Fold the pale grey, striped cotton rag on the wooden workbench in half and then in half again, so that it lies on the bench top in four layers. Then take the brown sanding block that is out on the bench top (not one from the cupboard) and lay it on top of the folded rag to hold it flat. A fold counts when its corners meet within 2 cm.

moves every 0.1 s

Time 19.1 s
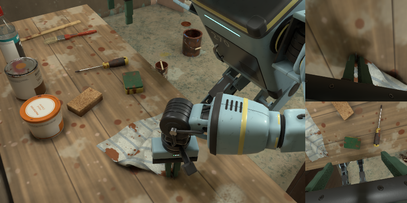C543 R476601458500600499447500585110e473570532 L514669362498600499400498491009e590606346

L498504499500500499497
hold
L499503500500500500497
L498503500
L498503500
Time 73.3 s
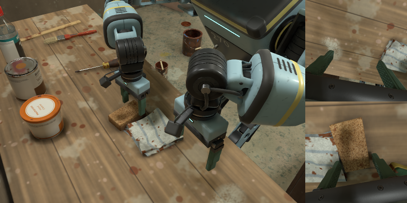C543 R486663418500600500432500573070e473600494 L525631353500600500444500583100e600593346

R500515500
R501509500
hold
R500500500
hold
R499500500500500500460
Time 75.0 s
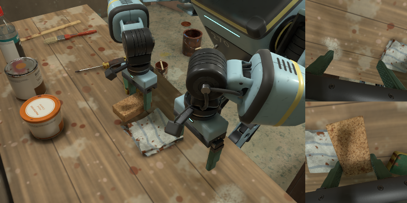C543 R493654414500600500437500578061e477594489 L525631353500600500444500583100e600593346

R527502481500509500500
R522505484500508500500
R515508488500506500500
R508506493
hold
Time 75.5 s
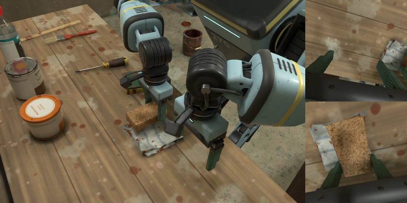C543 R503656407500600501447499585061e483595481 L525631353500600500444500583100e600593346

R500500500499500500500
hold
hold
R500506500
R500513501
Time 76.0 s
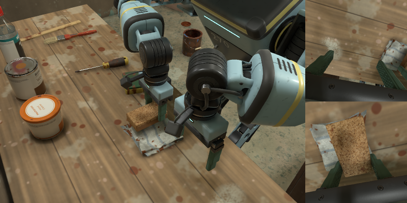C543 R504657406500600500447500585061e483596481 L525631353500600500444500583100e600593346

R499515501
R498512500
R497510499
R496509499
R496508499
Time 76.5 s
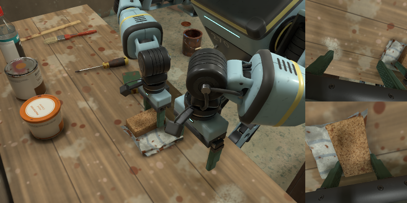C543 R502664406500600500447500585061e482599481 L525631353500600500444500583100e600593346

R497506499
R499503500
R500501500
hold
hold
R499500499
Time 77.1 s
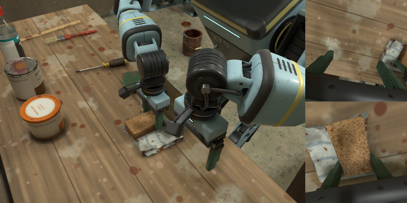C543 R501665406500600500447500585061e482600480 L525631353500600500444500583100e600593346

R498500497
R498501496
R498501496
hold
hold
hold
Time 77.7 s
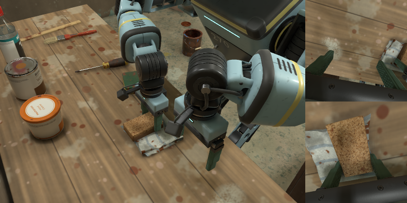C543 R501666405500600500447500585061e483601479 L525631353500600500444500583100e600593346

R502499502
R504499503
R503501502
R501502501
R499502500
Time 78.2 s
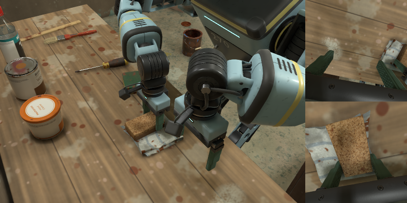C543 R502666405500600500447500585061e483601480 L525631353500600500444500583100e600593346

R498501499
R497501498
R497501498
hold
hold
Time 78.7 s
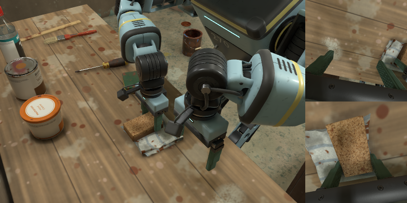C543 R501666405500600500447500585061e483601479 L525631353500600500444500583100e600593346

hold
R500494500 L495500502500505500495
R500485502 L489501504500511500492
R499478505 L482503509500517500492
R500475508 L477505513500522499492
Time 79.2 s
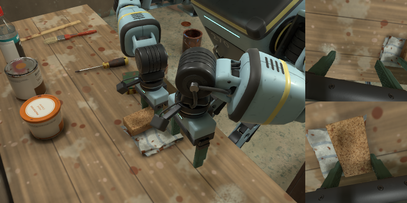C543 R500659406500600500447500585061e482598481 L519632356500600500461500592085e596593346

R500480513 L473507517500526499500e472499507
R501487517 L471509521500527500492e472500508
R500492520 L471510523499527501500e472501509
R501495521 L472511524499527501492e473501510
R501495521 L472511524500528500500
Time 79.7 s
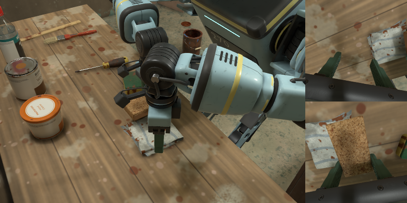C543 R501653416500600500447500585061e478593489 L504637368500600500511500599068e581593351

R500495520 L473512525500528500492
R500496520 L475513526500527500500
R501497520 L477514527500527500492
R501498520e494495514 L479515529500527500500
R501499520e494495515 L481517530500528500492
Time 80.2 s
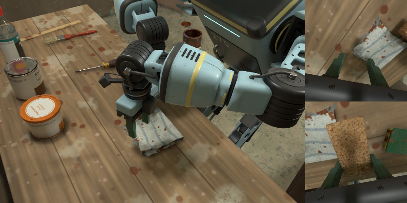C543 R501652427500600500447500585061e473591498 L491645383501600500559500580045e566597358

R501499519e494495516 L484518530500528501500
R501499518 L486518530500527501493
R501500518 L487518530500526500500e482506514
R501500516 L487516527500523500500
R500500512 L490512521500518500500
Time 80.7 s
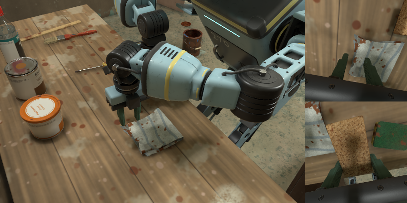C543 R502652436500600500447500585061e470589506 L484654398500600500590500544036e556601366

R500499508 L494508514500512500500
R500499504 L497504507
L499501502500501500497
hold
hold
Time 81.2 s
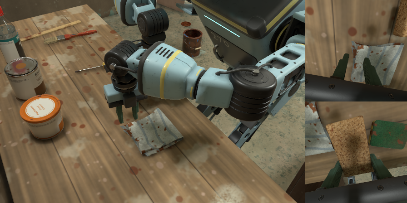C543 R502652438500600500447500585061e469589508 L483656401500600500593500538033e553603368

L500500500
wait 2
L500504501500500501497
L500511502499499503500
L501517502498497504494
L501521503497496505500
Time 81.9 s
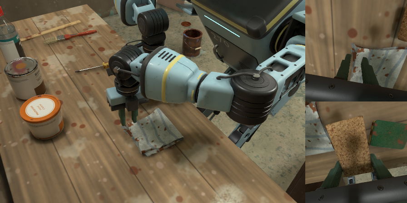C543 R502652438500600500447500585061e470589508 L483661402496600498591505540025e554605367

L501522504498497505497
L500519503499498504500
L500513502499498503500
L500508501
L500504501
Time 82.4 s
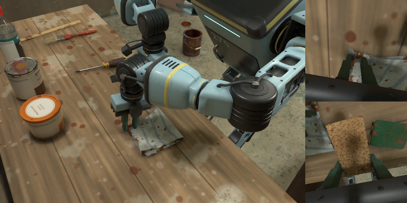C543 R502651438500600500447500585061e470589508 L483668403490599495589511544022e555609366

hold
L500504500
hold
L501504501500500500496
L501503501
L501503501500500500495
L502503501
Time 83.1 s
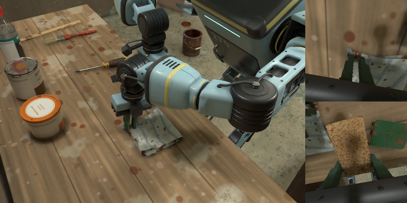C543 R502652438500600500447500585061e470589508 L484668403490599495589511544013e555609366

L502503501500500500496
L502503501
L502503501500500500497
L502504501
L502503501500500500497
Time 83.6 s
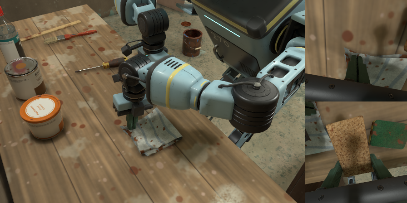C543 R502652438500600500447500585061e469589508 L485668404490599495589511544002e556609365

L502504501
L502504501
hold
hold
hold
R500500499 L501501500502500497500
